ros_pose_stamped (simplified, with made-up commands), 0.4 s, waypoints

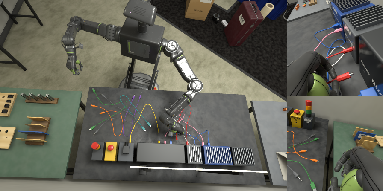R 361 -348 230, 4 38 -93, 100 -7 1, 4, tips 17 33 106, 18 61 108, 6 44 74, -10 40 66, -21 39 59. L 557 442 49, 35 12 -93, 34 -94 1, 0, tips 17 -36 106, 19 -53 108, 7 -45 64, -10 -43 56, -22 -42 51. Base. Camera 841 204 1258, -40 -6 -92, -28 96 6
right_pose: {position: {x: 0.3609, y: -0.3479, z: 0.2304}, orientation: {x: -0.716, y: -0.671, z: -0.145, w: 0.128}}
right_gripper: {position: 0.0039}
right_thumb: {thumb_x: 0.0172, thumb_y: 0.0333, thumb_z: 0.1064}
right_index: {index_x: 0.0181, index_y: 0.0609, index_z: 0.1079}
right_middle: {middle_x: 0.0063, middle_y: 0.0436, middle_z: 0.0741}
right_ring: {ring_x: -0.0098, ring_y: 0.0401, ring_z: 0.0660}
right_little: {little_x: -0.0215, little_y: 0.0392, little_z: 0.0594}
left_pose: {position: {x: 0.5570, y: 0.4425, z: 0.0493}, orientation: {x: -0.967, y: -0.170, z: -0.188, w: 0.029}}
left_gripper: {position: 0.0000}
left_thumb: {thumb_x: 0.0171, thumb_y: -0.0360, thumb_z: 0.1064}
left_index: {index_x: 0.0189, index_y: -0.0525, index_z: 0.1082}
left_middle: {middle_x: 0.0066, middle_y: -0.0445, middle_z: 0.0635}
left_ring: {ring_x: -0.0098, ring_y: -0.0426, ring_z: 0.0559}
left_little: {little_x: -0.0217, little_y: -0.0416, little_z: 0.0512}
base: {forward: 0.0000, left: 0.0000, turn_left: 0.000}

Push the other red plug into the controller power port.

right_pose: {position: {x: 0.3613, y: -0.3479, z: 0.2302}, orientation: {x: -0.716, y: -0.671, z: -0.145, w: 0.128}}
right_thumb: {thumb_x: 0.0172, thumb_y: 0.0332, thumb_z: 0.1064}
right_index: {index_x: 0.0180, index_y: 0.0610, index_z: 0.1080}
right_middle: {middle_x: 0.0062, middle_y: 0.0436, middle_z: 0.0740}
right_ring: {ring_x: -0.0099, ring_y: 0.0403, ring_z: 0.0655}
right_little: {little_x: -0.0213, little_y: 0.0392, little_z: 0.0595}
left_pose: {position: {x: 0.5731, y: 0.4478, z: 0.0393}, orientation: {x: -0.973, y: -0.190, z: -0.128, w: 0.025}}
left_thumb: {thumb_x: 0.0187, thumb_y: -0.0409, thumb_z: 0.1043}
left_index: {index_x: 0.0203, index_y: -0.0473, index_z: 0.1056}
left_middle: {middle_x: 0.0066, middle_y: -0.0446, middle_z: 0.0637}
left_ring: {ring_x: -0.0097, ring_y: -0.0419, ring_z: 0.0564}
left_little: {little_x: -0.0209, little_y: -0.0412, little_z: 0.0512}
base: {forward: 0.0002, left: 0.0000, turn_left: 0.000}
